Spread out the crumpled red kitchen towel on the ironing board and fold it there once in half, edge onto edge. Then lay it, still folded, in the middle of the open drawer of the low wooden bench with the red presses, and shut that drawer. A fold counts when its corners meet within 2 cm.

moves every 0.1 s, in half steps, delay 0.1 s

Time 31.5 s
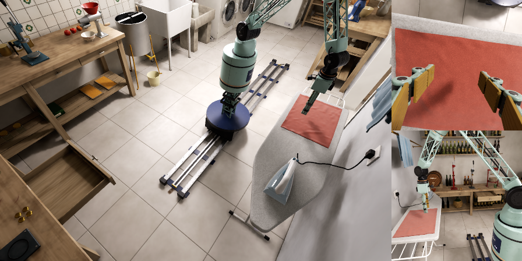C549 R688719491500600502558499582096e653545558

R528480399496500498492
R528480399
R528480399496502498492
R530480400
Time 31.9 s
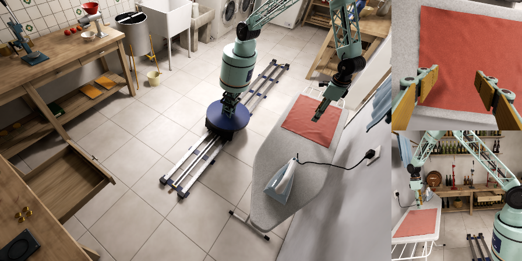C549 R694715470500600502558499582080e655553549

R529480397496500498492
R528480399
R527482403496500498495
R524484414
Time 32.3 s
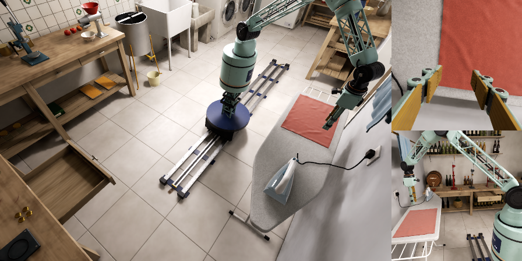C549 R700710448500600502558499581065e658565539

R519488430
R513492460
hold
hold
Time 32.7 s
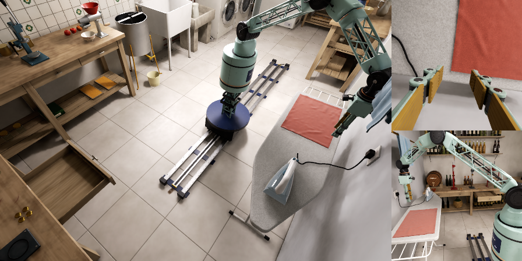C549 R703707434500600502558498581060e660575531

R500500500
hold
hold
hold
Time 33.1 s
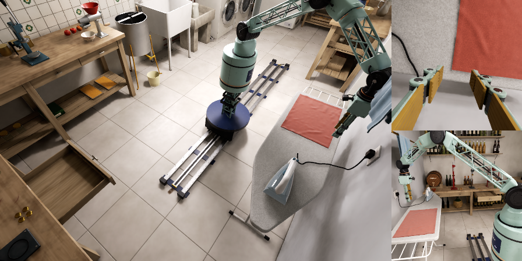C549 R704707434500600501558499581060e660574532

hold
hold
hold
hold
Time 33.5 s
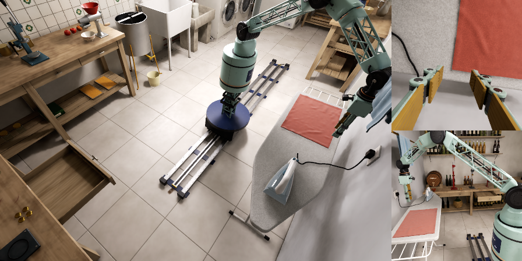C549 R704707434500600500558500581060e660574532

hold
hold
hold
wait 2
R501524498500500500493
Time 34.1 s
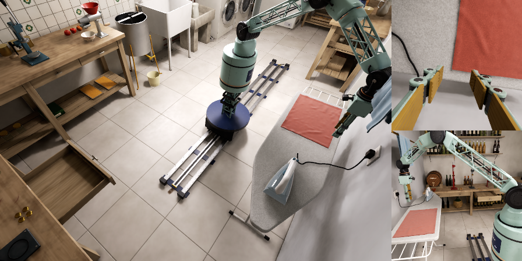C549 R704707434500600500558500581060e660574532

R499550497500500500478
R500584496
R501600498
R502604496
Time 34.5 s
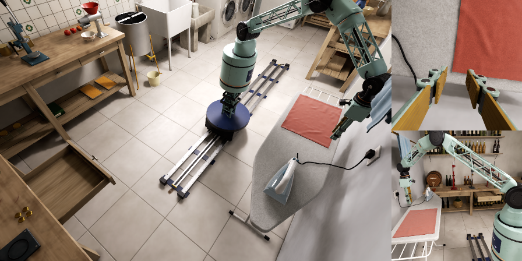C549 R704717434500600501558499581038e661578529

R500592500
R500566500
R502542501498500499487
R504518506
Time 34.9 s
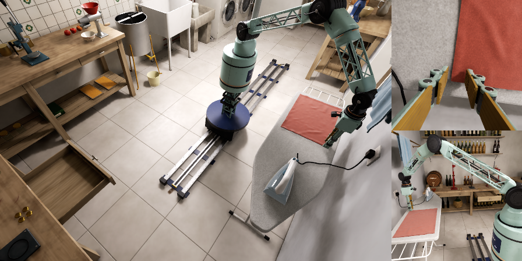C549 R704736433500600501558499581038e663588523

R506506511498500499474
R506506511
R506504511497500501493
R507506509499500502494
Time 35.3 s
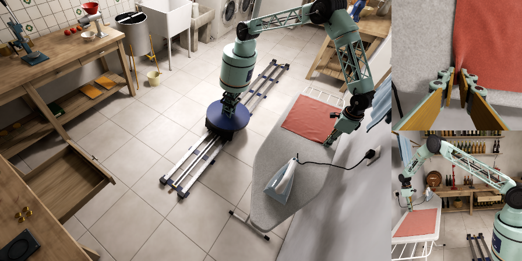C549 R705738435500600500558499581011e664588524

R505506509
R504506506
hold
hold
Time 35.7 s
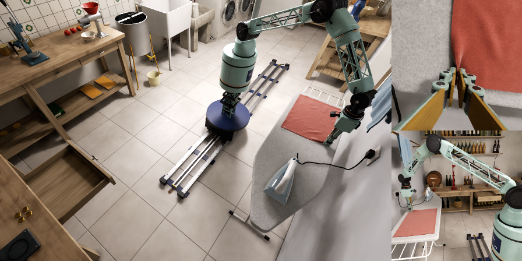C549 R706738436500600500558500581005e665587525

R501504503501500498490
hold
hold
R510488513499500497500
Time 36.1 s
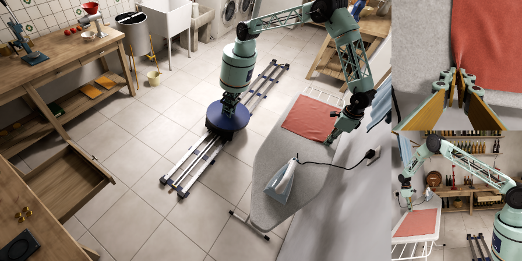C549 R706738436500600500558500581004e665587525

R519470528496500494500
R530446546489500491500
R541436561485500489500
R549434573482498490500
